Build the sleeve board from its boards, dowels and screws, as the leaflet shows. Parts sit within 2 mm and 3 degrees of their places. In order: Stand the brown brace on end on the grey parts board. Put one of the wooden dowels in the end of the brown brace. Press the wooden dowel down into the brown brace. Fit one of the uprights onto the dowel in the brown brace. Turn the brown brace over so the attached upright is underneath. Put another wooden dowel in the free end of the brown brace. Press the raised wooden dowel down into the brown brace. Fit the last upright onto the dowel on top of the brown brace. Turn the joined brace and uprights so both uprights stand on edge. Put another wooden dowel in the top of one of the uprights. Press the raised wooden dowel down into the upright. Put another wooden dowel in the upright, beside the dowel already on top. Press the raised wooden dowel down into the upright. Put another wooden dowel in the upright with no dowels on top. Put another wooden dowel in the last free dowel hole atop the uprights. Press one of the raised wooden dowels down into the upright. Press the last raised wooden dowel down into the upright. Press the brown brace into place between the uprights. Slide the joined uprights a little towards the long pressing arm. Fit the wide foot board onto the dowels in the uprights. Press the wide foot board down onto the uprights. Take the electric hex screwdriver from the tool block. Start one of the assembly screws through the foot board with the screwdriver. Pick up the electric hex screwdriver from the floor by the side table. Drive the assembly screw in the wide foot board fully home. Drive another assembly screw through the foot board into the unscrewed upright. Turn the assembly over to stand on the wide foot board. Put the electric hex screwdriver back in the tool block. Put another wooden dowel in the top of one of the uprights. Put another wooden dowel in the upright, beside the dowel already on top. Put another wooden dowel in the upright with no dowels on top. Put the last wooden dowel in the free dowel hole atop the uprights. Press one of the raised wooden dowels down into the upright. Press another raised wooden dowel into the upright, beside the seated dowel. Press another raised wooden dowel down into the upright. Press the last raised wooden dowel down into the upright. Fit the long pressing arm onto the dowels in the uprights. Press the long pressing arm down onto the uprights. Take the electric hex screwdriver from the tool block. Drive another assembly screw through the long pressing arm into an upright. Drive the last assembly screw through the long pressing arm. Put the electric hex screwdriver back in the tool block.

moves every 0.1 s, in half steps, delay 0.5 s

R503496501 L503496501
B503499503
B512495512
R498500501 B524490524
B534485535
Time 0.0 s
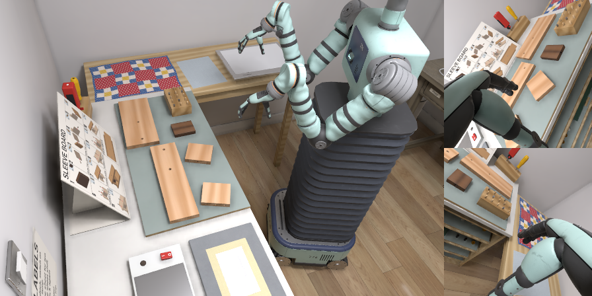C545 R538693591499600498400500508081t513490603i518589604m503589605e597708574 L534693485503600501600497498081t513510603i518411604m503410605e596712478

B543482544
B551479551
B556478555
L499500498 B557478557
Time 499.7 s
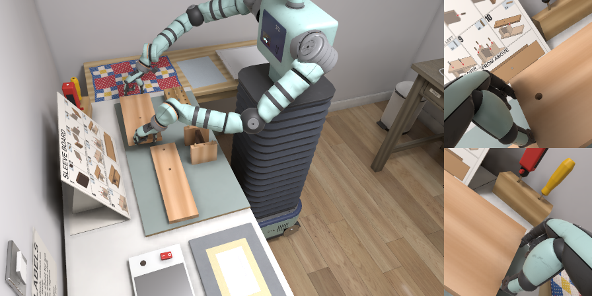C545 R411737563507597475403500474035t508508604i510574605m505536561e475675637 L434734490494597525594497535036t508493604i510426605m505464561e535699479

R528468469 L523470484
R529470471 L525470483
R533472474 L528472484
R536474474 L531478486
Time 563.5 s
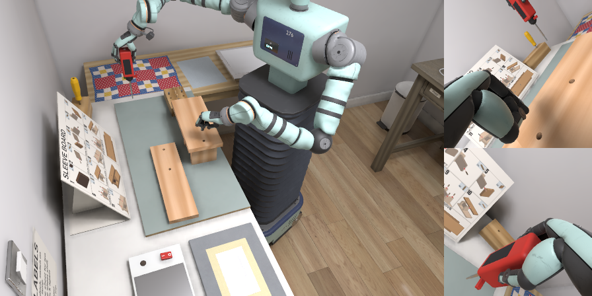C545 R414680540500600498402500478035t512513604i516561605m503561605e454640617 L489711485471594515595531490000t518463568i514460604m505463562e592708467

R506496455500492500500 L523498480498492501500 B500503477
R505496453498490501500 L522498478500492500500 B499503477
R508494454498490501500 L522498478500492500500 B499502478
R508492458500492500500 L522496478500492500500e518506503 B499502479
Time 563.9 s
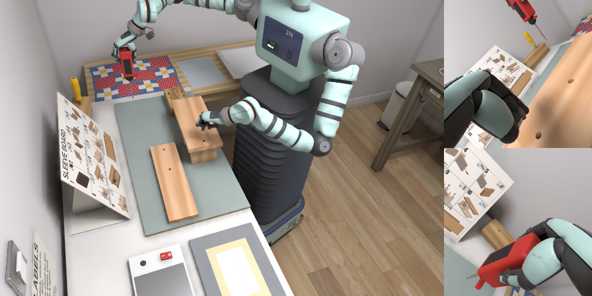C545 R414679540500600498402499478035t512513604i516561605m503561605e457643616 L490711484471594515595531490000t518463568i514460604m505463562e591709465

R506494459500492500500 L520496479500492500500 B499502479
R506496459498492501500 L519498482500492500500 B500502480
R505494460498494501500 L518498483500492500500 B500502481
R504494463501494502500 L517498481500492500500 B499502482
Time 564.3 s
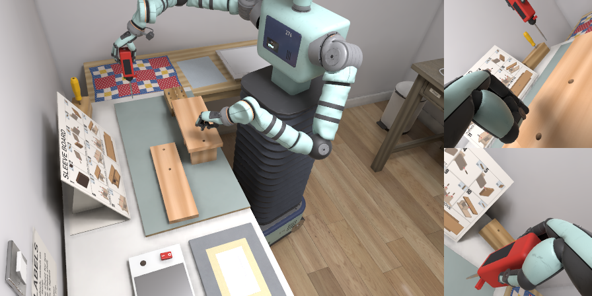C545 R414679540500600498402500478035t512514604i516561605m503561605e460645615 L489711485471594515595531490000t518463568i514460604m505463562e591709462

R506494466501492502500 L518496483500492500500 B499502483
R505494469498494501500t508549474 L517496485500494500500 B500502484
R505494469498494501500 L515498486498494501500 B500502485
R503494473500494500500 L514498487 B499502487
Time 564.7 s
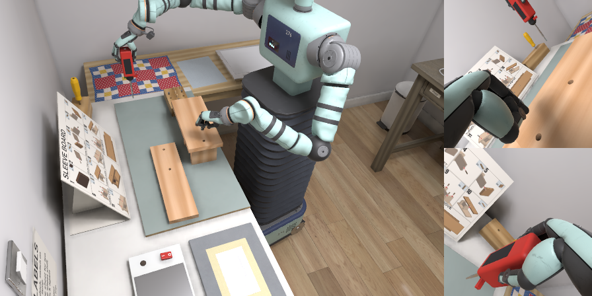C545 R414679540500600498402500479035t512514604i516561605m503561605e463646614 L489711485471594516595531490000t518463568i514460604m505463562e590710461

R504494475500494500500 L512498488500496500500 B499501488
R506494478 L512496488500494500500 B500501489
R504494484500498500500 L511496491 B500501490
R503494485500496500500 L508498493500498500500 B499501492
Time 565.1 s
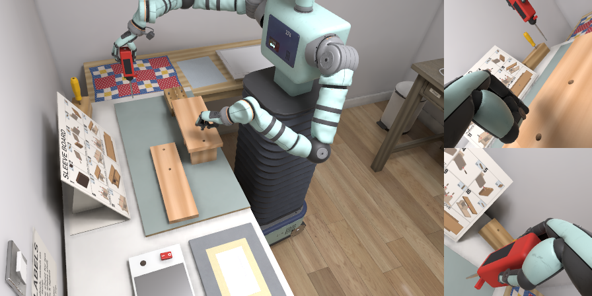C545 R414679540500600498402499479035t514514604i516561605m503561605e465646613 L489711485471594515595531490000t518463568i514460604m505463562e589711459

R504496486 L507498496500498500500 B500501493
R504494491499498503500 L509496495500498500500 B500501495
R503494494t503549475i500466485 L507496496500498500500 B500500496
hold
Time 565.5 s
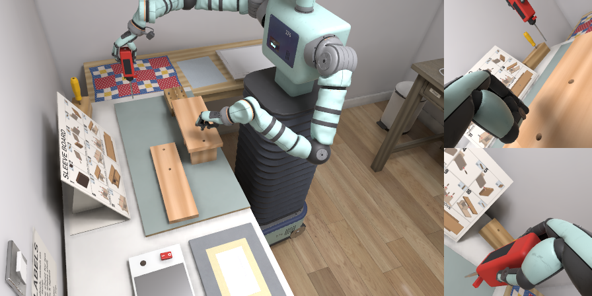C545 R414679541500600498402500479035t515514604i516561605m503561605e467647612 L489711485471594515595531490000t518463568i514460604m505463562e589711457

R503496501
R503496501
hold
hold
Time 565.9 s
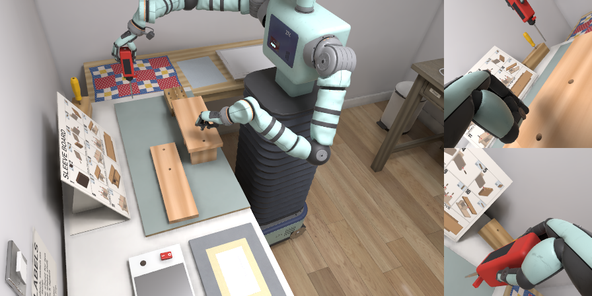C545 R414679541499600498402499479035t515514605i517561605m503561605e468647612 L489711485471594515595531490000t518463568i514460604m505463562e589711457

R506494503500498500500
R511494507500496500500
R518494515500492500500
R525494523500488500500
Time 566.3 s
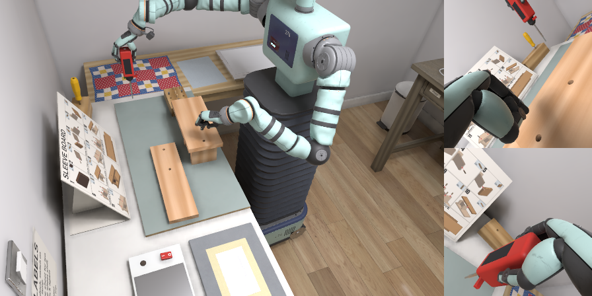C545 R414680541499600498402499479035t513513604i519561605m503561606e468647612 L489711485471595515595531490000t518463568i514460604m505463562e589711457

R533494529500484500500
R541494534500482500500
R546496538500478500500
R549496541500476500500
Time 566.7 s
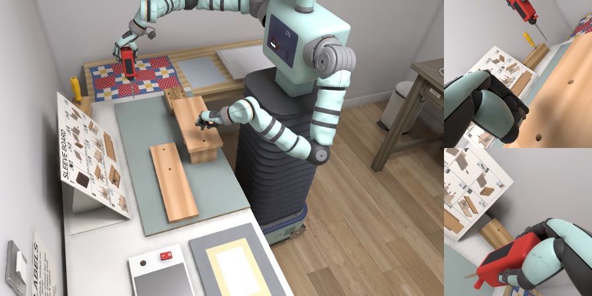C545 R416679543499600498403499475035t512513604i519561605m503561606e469647615 L489711485471595515595531490000t518463568i514460604m505463562e589711457

R550496545502476499500
R550496545501476497500
R549502548499476498500
R550506550500476500500t508550474i497467485
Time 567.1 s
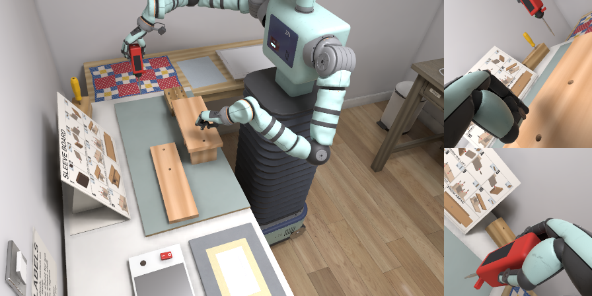C545 R425679550499600497408498460035t512513604i519560605m503561606e471648627 L489711485471594515595531490000t518463568i514460604m505463562e589711457

R549508548502478499500
R549512543501480497500
R543520537501482497500
R537526532502486499500
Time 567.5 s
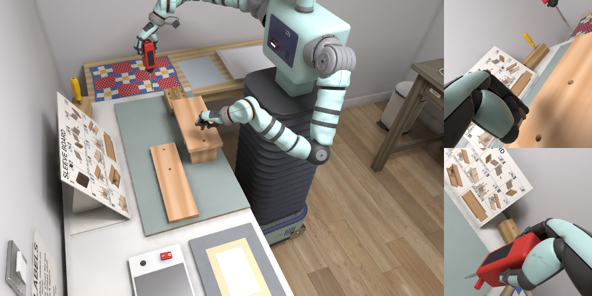C545 R435681561499600497417498444035t512513604i519560605m503561606e478647641 L489711485471595515595531489000t518463568i514460604m505463562e589711457

R526528520500492500500
R511526507
R504518500
R502510499502500499500
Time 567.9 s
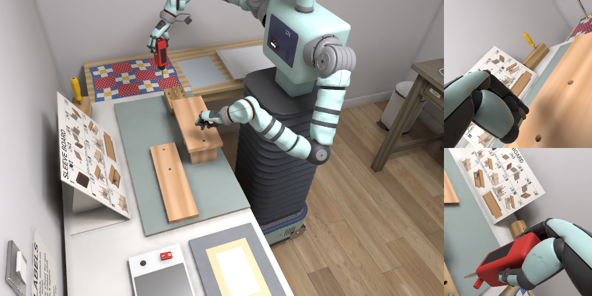C545 R443684569500600497425498433035t513513604i519561605m503561606e486645654 L489711485471595515595531489000t518463568i514460604m505463562e589711457

R502502499
hold
R504494500
hold
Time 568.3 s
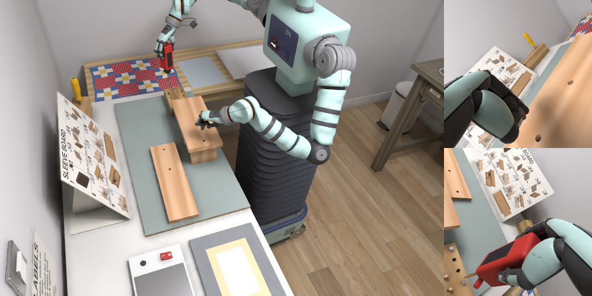C545 R446691571500600497428498431035t513513604i519561605m503561606e489646657 L489711485471595515595531490000t518463568i514460604m505463562e589711457

hold
hold
R503496501
hold
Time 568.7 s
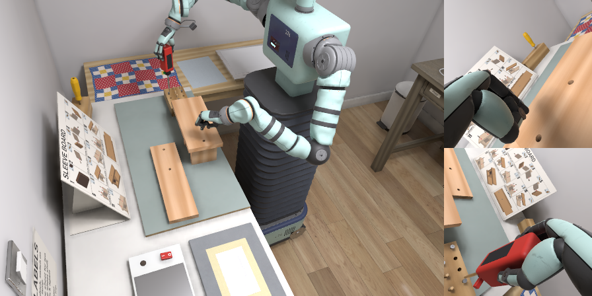C545 R446692571500600498428499431035t513513604i519561605m503561606e489647657 L489711485471595515595531490000t518463568i514460604m505463562e589711457

hold
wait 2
R503494501
R504494500501498502500
hold
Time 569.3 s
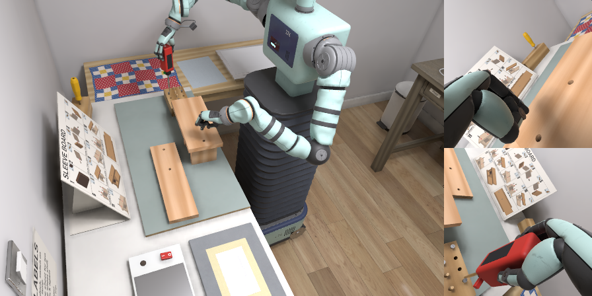C545 R446692572500600498428499431035t513513604i519561605m503561606e489647657 L489711485471595515595531490000t518463568i514460604m505463562e589711457

R504496500502500503500
R504496500
R504496500502500503500
R504496500502500503500
R506496499502500503500
hold
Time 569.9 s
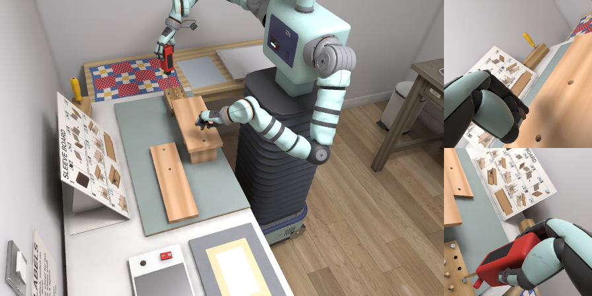C545 R446692572499600499428498430035t513513604i519561605m503561606e489646657 L489711485471595515595531490000t518463568i514460604m505463562e589711457

R503494498501500502500
R503494498
hold
hold
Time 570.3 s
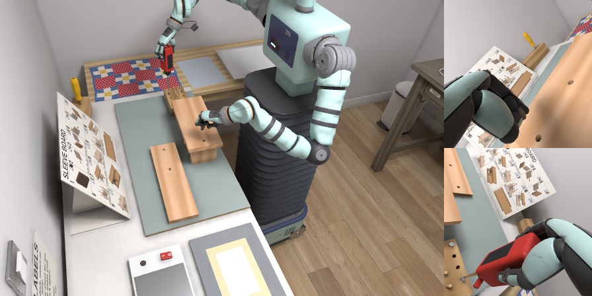C545 R446692572497600500428498430035t513513604i519561605m503561606e489647657 L489711485471595515595531490000t518463568i514460604m505463562e589711457

hold
hold
hold
hold
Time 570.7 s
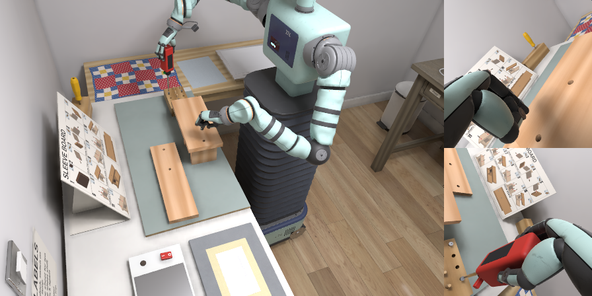C545 R446692572496600501428497430035t513513604i519561605m503561606e489647657 L489711485471595515595531490000t518463568i514460604m505463562e589711457

hold
hold
hold
R504494500
R504492500
Rt508550474i498466484m501479491
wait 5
Rt500550474i501467485m501482492
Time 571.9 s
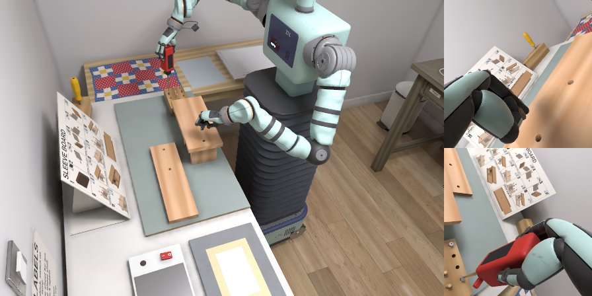C545 R447692572496600501428497430035t516513605i517561605m503560605e489647657 L489711485471595515595531490000t518463568i514460604m505463562e589711457

hold
hold
hold
hold
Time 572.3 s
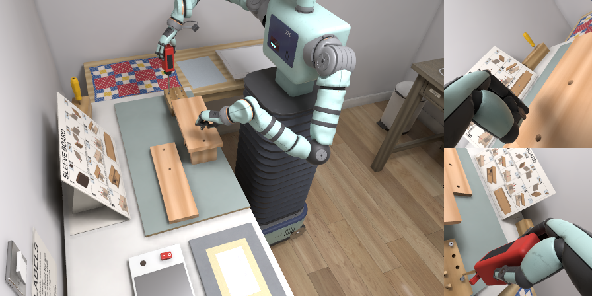C545 R447692572496600501428497430034t520513605i516561605m503559605e489647657 L489711485471595515595531490000t518463568i514460604m505463562e589711457

R503496501
R503498501
hold
R503498498
R503498498
R503498501
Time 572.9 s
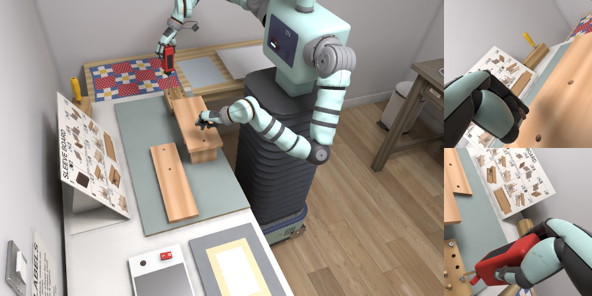C545 R447692572496600501428497430034t519513605i515561605m502559605e489647657 L489711485471595515595531490000t518463568i514460604m505463562e589711457

R503498501
R503498501
R504498500
R503498498
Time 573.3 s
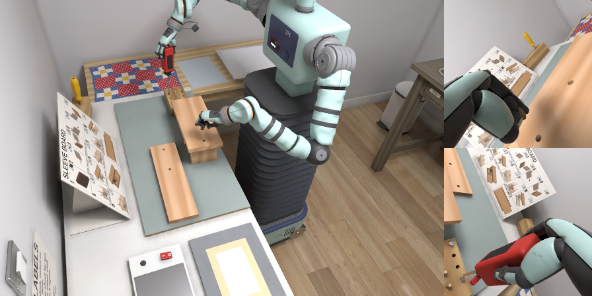C545 R447692572496600501428497430034t519513605i515561605m502559605e489647657 L489711485471595515595531490000t518463568i514460604m505463562e589711457

R502498499
R503498501
R504498500
R504498500
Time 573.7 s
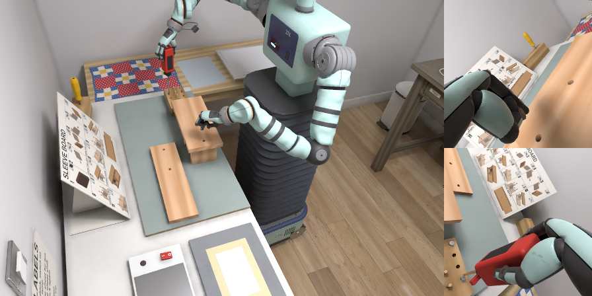C545 R447693572496600501428497430034t519513605i515561605m502559605e489647657 L489711485471595515595531490000t518463568i514460604m505463562e589711457

R503498501
R502498499
R503498498
R504498500
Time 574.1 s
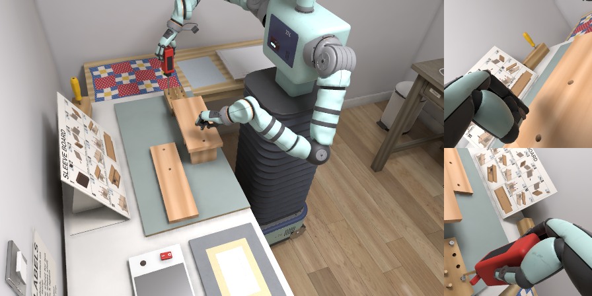C545 R446694572496600501428497430034t519513605i515561605m502559605e489648657 L489711485471595515595531490000t518463568i514460604m505463562e589711457

R503498501
R502494499
hold
hold
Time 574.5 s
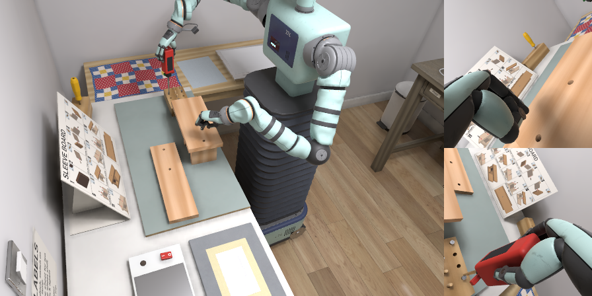C545 R446694572496600501428497430034t519513605i515561605m502559605e489648657 L489711485471595515595531490000t518463568i514460604m505463562e589711457

hold
hold
hold
R504496500
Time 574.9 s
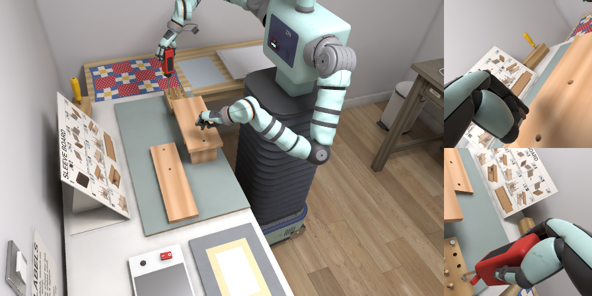C545 R446694572496600501428497430034t519513605i515561605m502559605e489648656 L489711485471595515595531490000t518463568i514460604m505463562e589711457

R503498501
R502498499
R502498499
hold
R504498500
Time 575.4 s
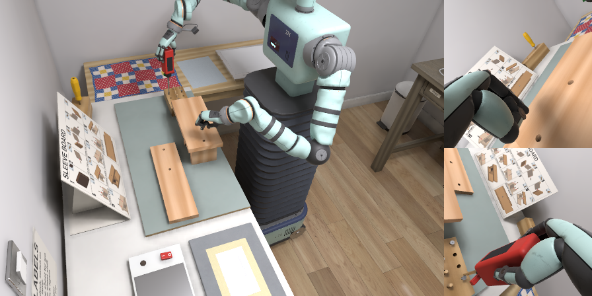C545 R446694572496600501428497430034t519513605i515561605m502559605e489648657 L489711485471595515595531490000t518463568i514460604m505463562e589711457

hold
R504498500
hold
hold
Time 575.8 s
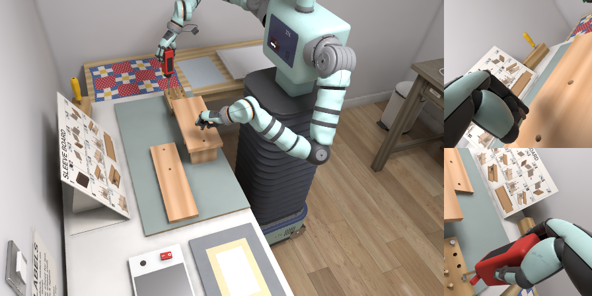C545 R446695572496600501428497430034t519513605i515561605m502559605e489648657 L489711485471595515595531490000t518463568i514460604m505463562e589711457

hold
hold
hold
hold
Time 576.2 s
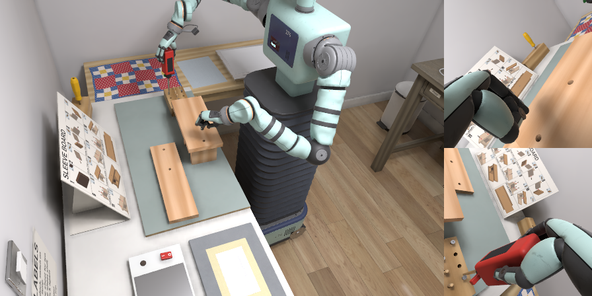C545 R447695572496600501428497430034t519513604i515561605m502559605e489649657 L489711485471595515595531490000t518463568i514460604m505463562e589711457

hold
R502496499
hold
hold
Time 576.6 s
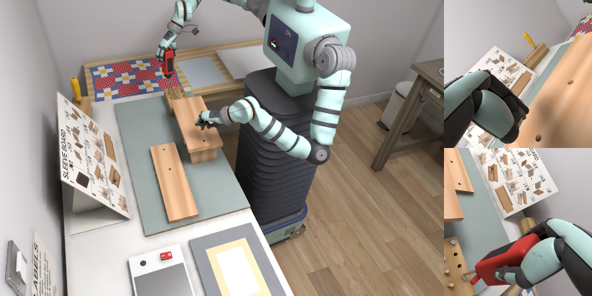C545 R447695572496600501428497430034t519513604i515561605m502559605e489649657 L489711485471595515595531490000t518463568i514460604m505463562e589711457

R503496501
hold
R503494498
R503492498
